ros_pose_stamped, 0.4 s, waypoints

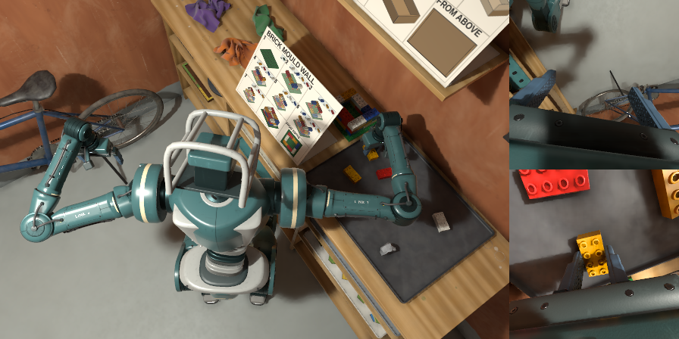R 320 -524 24, 1 1 -100, -35 94 0, 32. L 200 424 117, 0 0 -100, 0 100 0, 110. Base. Camera -377 -117 1320, 42 2 -91, 4 -100 0
right_pose: {position: {x: 0.3202, y: -0.5241, z: 0.0245}, orientation: {x: -0.175, y: 0.984, z: 0.003, w: 0.005}}
right_gripper: {position: 0.0317}
left_pose: {position: {x: 0.2002, y: 0.4236, z: 0.1175}, orientation: {x: 0.000, y: 1.000, z: 0.000, w: 0.002}}
left_gripper: {position: 0.1100}
base: {forward: 0.0000, left: 0.0000, turn_left: 0.000}

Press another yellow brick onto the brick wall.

right_pose: {position: {x: 0.3201, y: -0.5241, z: 0.0395}, orientation: {x: -0.176, y: 0.984, z: 0.003, w: 0.005}}
right_gripper: {position: 0.0227}
